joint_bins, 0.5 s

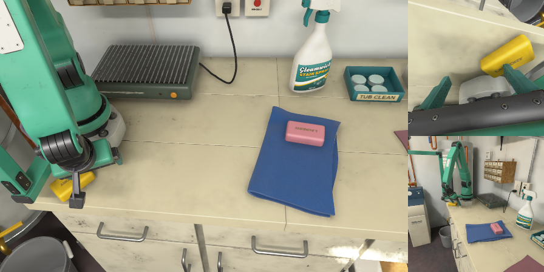R joints 63 13 146 49 1, 70 -134 923, -22 42 -88, -89 -45 1, 100. Camera 409 -509 1465, -14 66 -74, 99 13 -7

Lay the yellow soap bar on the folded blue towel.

104 128 129 127 127 232
